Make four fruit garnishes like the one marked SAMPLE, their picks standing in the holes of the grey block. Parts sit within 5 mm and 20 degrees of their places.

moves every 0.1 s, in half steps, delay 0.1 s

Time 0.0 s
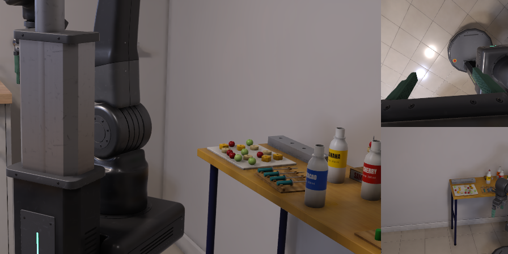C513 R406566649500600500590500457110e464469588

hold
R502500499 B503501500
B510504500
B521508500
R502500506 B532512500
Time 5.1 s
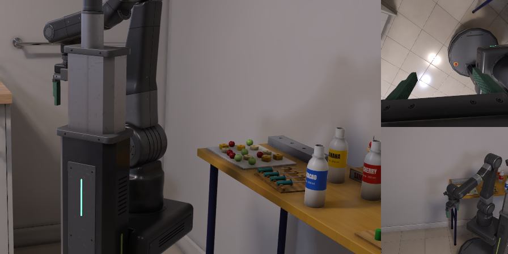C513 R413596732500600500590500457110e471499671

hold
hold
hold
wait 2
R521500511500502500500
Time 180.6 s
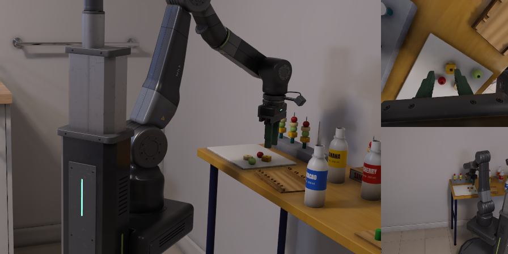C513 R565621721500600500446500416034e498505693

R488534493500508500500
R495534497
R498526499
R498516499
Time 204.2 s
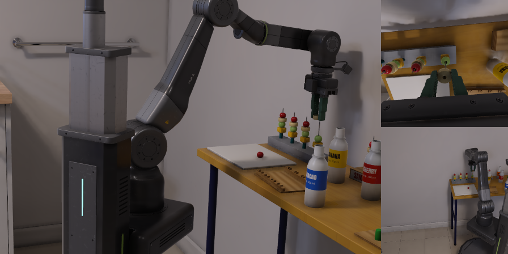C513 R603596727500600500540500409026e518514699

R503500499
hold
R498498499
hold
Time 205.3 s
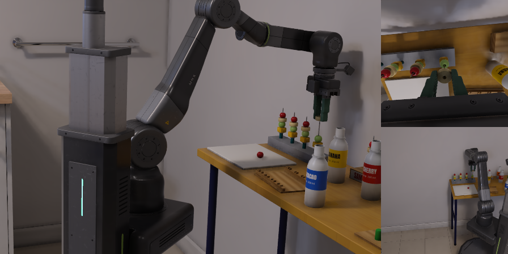C513 R604597727500600500540500408026e519515699

R497514498
R498518499
R498522499
R497524501
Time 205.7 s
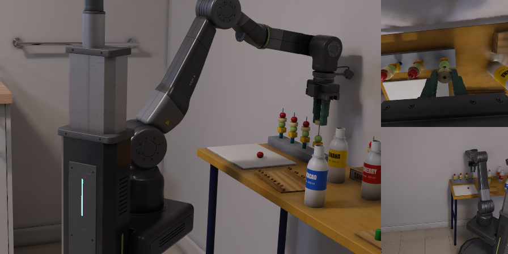C513 R604601727500600500540500408026e520516700

R498524499
R498524499
R497522498
R497516501
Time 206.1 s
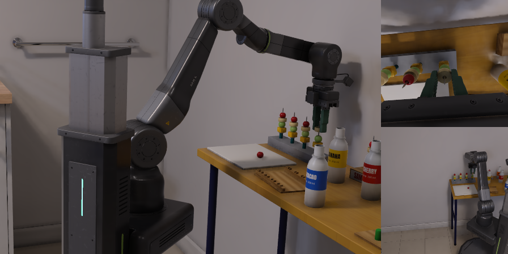C513 R604607727500600499540499408026e521517701

R497508501
R498504499
hold
R498500499
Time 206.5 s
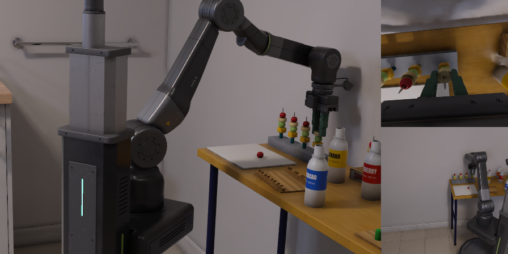C513 R604609727500600500540499408026e522517701

hold
hold
R497500501500500500514
R497500501500500500513
hold
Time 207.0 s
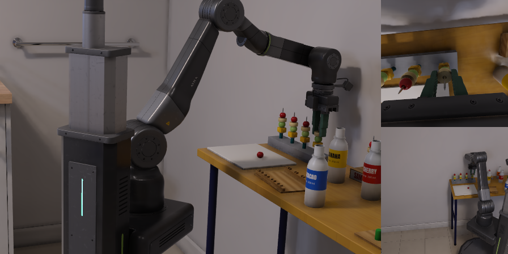C513 R604609727500600500540500408026e522517701

R497500498
hold
hold
hold
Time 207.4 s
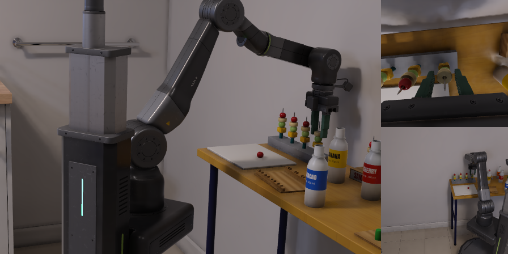C513 R604609727500600499540500408039e522517701

hold
R487494494
R474492488
R460492482
R449494480500500500497
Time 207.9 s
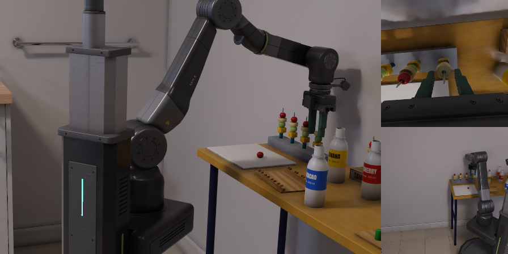C513 R600608725500600500540500408039e518514699

R434500484
R421510495500498500504
R408518508
R398524518
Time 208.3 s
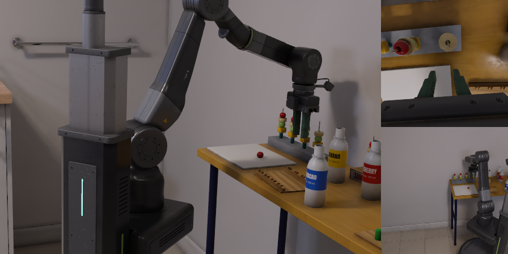C513 R584611724500600500541499409033e507509696

R401528522
R410532523502498501497
R427532518502498501507
R444530510
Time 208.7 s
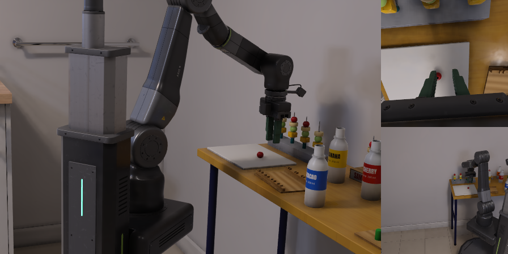C513 R565617728500600500542500409030e497505695

R464530505500500500500
R478532505
R489534502
R496532500
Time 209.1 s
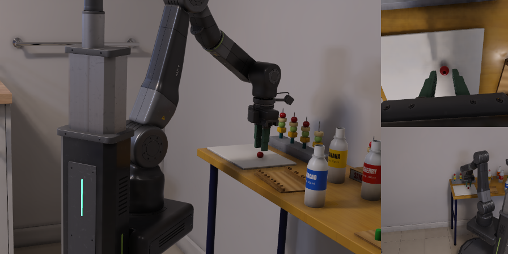C513 R560624729500600500542500409030e497506697

R498524499
R500516500
R500508500
R498504499
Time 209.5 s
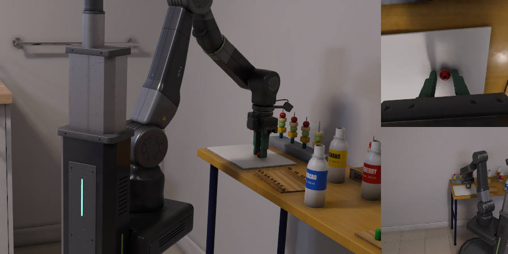C513 R560629729500600500542500409030e500507699

hold
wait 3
R499498497500500500494
hold
hold
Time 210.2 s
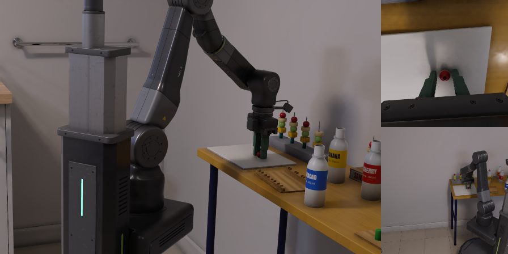C513 R560629729500600500542500409030e500507699

R499500502500500500494
R499500502500500500494
R498498499500500500494
hold
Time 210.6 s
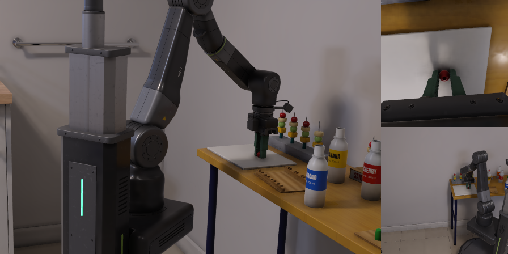C513 R560629729500600500542500409021e500507699

R498500499500500500494
hold
hold
R498488499
R500476500
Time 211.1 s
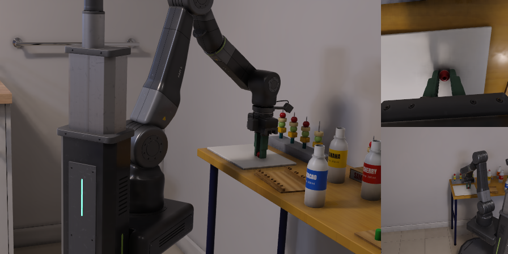C513 R560627729500600500542500409021e499507698

R500462500
R500452500
R510444499
R523438498
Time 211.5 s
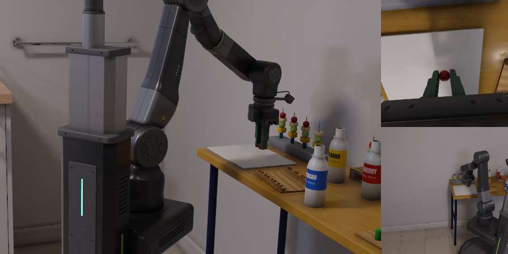C513 R561619729500600500542500409021e495505695

R543434496
R560430495
R574432495500502500500
R581436495
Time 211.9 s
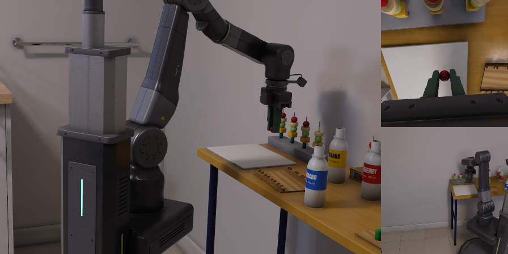C513 R573604728500600500541500409021e498505693

R583448496
R581460495
R574476495
R564490496
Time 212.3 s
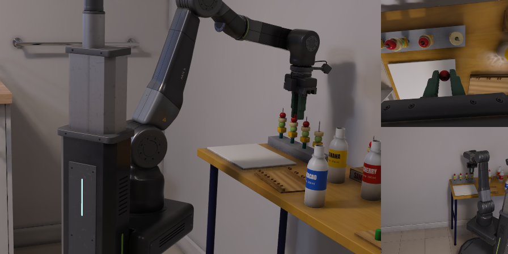C513 R591595728499600500541500409021e508509696

R557498496
R553500495501502498500
R537500497
R520500498
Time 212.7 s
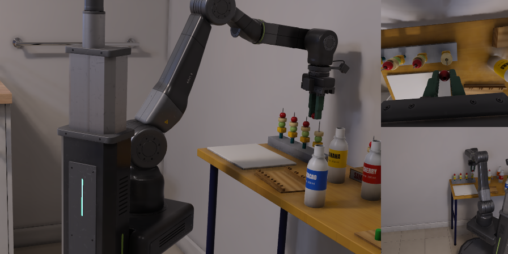C513 R602596727500600500540500409021e517514698

R510500499
R507500500
R504498500
hold
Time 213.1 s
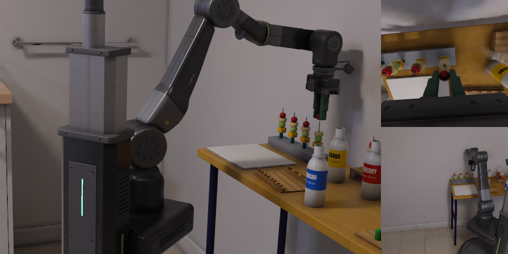C513 R604596727500600500540500409021e518515699

R498498499
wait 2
R497500498
R497502498
R498506499
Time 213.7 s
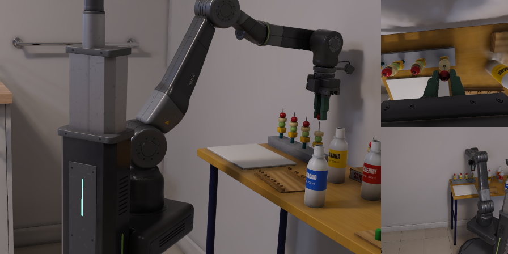C513 R604596727500600500540500409021e519515699

R498510499
R498512499
R498514499
R497518501
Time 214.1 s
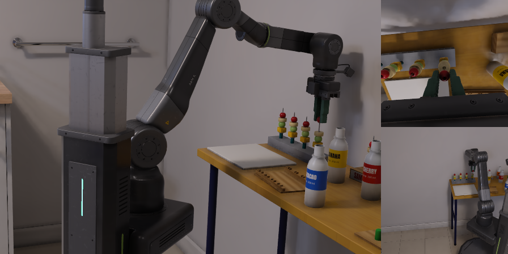C513 R604599727500600500540500409021e519515699

R496522500
R496522500
R498520499
R498516499
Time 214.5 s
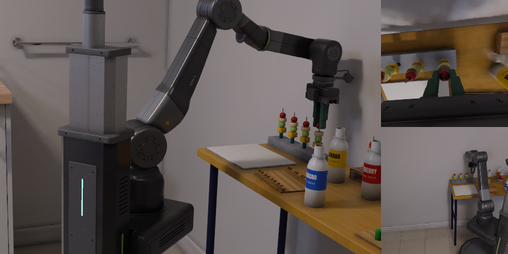C513 R604604727500600500540500409021e520516700

R498510499
hold
R498500499
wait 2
R497498501500500500514
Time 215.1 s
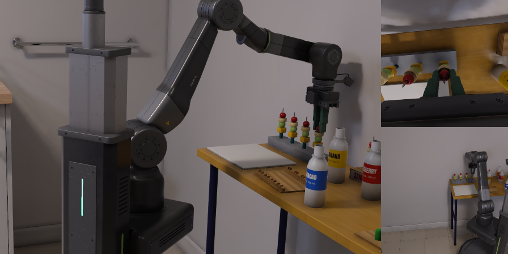C513 R604606727500600500540500409021e521516700

R497498501500500500510
hold
hold
R497498498
